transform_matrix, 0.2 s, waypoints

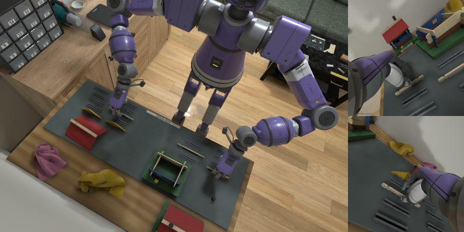R 374 -327 42, 7 0 -100, 100 0 7, 13, tips 15 33 125, 23 61 126, 7 60 125, -10 40 66. L 416 220 60, 8 -2 -100, -100 6 -8, 13, tips 15 -33 124, 23 -61 126, 7 -61 126, -10 -40 66. Base. Camera 739 54 970, -46 -13 -88, -45 89 11
right matrix: -0.005 0.998 0.069 0.374 1.000 0.005 0.000 -0.327 0.000 0.069 -0.998 0.042; gripper: 0.013; thumb: 0.015 0.033 0.125; index: 0.023 0.061 0.126; middle: 0.007 0.060 0.125; ring: -0.010 0.040 0.066
left matrix: -0.058 -0.995 0.076 0.416 -0.998 0.057 -0.016 0.220 0.011 -0.076 -0.997 0.060; gripper: 0.013; thumb: 0.015 -0.033 0.124; index: 0.023 -0.061 0.126; middle: 0.007 -0.061 0.126; ring: -0.010 -0.040 0.066
base: 0.000 0.000 0.000

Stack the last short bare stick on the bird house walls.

right matrix: -0.004 0.998 0.069 0.374 1.000 0.005 -0.001 -0.328 -0.001 0.069 -0.998 0.042; thumb: 0.015 0.032 0.125; middle: 0.007 0.061 0.125
left matrix: 0.003 -0.997 0.071 0.413 -1.000 -0.003 -0.004 0.226 0.004 -0.071 -0.997 0.047; thumb: 0.015 -0.034 0.124
